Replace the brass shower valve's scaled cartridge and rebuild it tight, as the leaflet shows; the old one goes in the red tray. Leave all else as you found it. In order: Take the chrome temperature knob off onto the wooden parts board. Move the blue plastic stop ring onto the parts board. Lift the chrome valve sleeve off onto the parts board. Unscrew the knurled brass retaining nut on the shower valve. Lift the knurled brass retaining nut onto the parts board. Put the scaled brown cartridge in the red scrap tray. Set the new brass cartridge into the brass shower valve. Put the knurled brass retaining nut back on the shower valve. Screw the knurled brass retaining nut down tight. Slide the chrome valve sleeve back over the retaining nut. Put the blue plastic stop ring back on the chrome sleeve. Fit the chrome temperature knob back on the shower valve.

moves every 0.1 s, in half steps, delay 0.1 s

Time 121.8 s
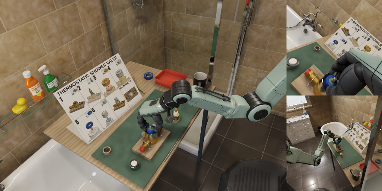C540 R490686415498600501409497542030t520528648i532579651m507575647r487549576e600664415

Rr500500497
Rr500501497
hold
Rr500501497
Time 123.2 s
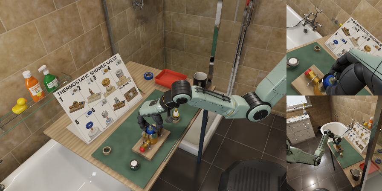C540 R490686415498600501409498542029t520529648i531579651m507575647r487551568e600664415

R500488500
hold
hold
hold
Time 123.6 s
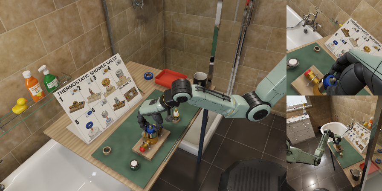C540 R490685415498600501409498541029t519529648i532579651m507575647r487551568e599664415

R501500498
R502502499
R502506499
R501506498
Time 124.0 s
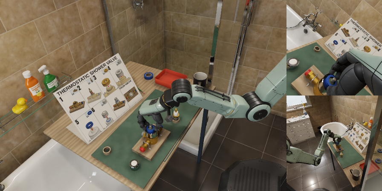C540 R490685415498600501409498541029t518529648i532579651m507576647r487551568e599664415

hold
hold
hold
Rt503522494i497484495m500496499r500501501
Rt502513498i498492497m500501501r500499505
